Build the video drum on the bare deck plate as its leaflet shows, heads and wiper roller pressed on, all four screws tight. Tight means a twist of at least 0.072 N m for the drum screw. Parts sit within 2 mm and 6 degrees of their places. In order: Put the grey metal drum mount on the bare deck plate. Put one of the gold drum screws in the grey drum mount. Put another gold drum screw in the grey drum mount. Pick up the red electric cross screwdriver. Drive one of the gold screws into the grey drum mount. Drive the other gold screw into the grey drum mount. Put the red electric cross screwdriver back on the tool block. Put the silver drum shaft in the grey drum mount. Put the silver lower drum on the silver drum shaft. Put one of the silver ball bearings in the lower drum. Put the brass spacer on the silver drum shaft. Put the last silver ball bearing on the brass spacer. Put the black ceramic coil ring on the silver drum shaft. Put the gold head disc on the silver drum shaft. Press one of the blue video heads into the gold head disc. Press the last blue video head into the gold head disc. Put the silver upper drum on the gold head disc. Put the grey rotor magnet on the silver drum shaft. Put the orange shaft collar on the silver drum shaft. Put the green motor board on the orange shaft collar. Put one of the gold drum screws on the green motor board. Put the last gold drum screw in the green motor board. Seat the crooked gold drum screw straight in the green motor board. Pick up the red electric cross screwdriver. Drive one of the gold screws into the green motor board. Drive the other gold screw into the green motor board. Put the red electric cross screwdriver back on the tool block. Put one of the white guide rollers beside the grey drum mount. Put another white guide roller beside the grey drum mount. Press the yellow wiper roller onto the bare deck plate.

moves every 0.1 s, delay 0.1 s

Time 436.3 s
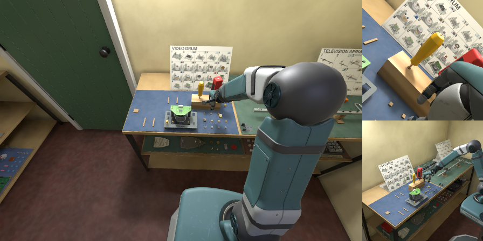C552 R550648396500600503503497600013t515527624i515567625m507543574e552540301 E510553

R546515532501508499500
R544518534501507499500
R541520535501506500500
R535523533501505500500
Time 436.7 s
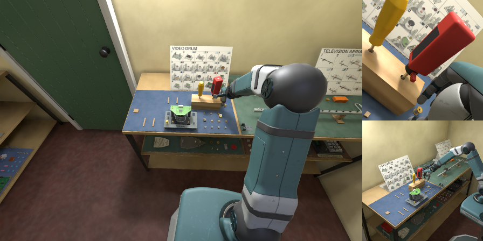C552 R568655410500600503515497599013t515527624i515567625m507543574e559549313 E510553

R528525527501504500500
R520523519
R511519511501501500500
R505513504
